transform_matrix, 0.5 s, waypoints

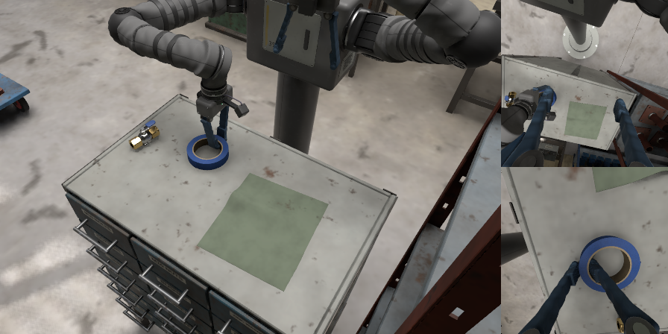R 436 -21 19, 0 0 -100, 100 3 0, 18. L 305 150 280, 0 0 -100, -12 99 0, 124. Camera 1036 476 778, -56 -36 -75, -55 83 1
right matrix: -0.034 0.999 0.001 0.436 0.999 0.034 0.001 -0.021 0.001 0.001 -1.000 0.019; gripper: 0.018
left matrix: -0.993 -0.115 -0.001 0.305 -0.115 0.993 -0.002 0.150 0.001 -0.002 -1.000 0.280; gripper: 0.124

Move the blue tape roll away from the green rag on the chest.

right matrix: -0.035 0.999 0.003 0.436 0.999 0.035 0.003 -0.022 0.003 0.003 -1.000 0.056; gripper: 0.000
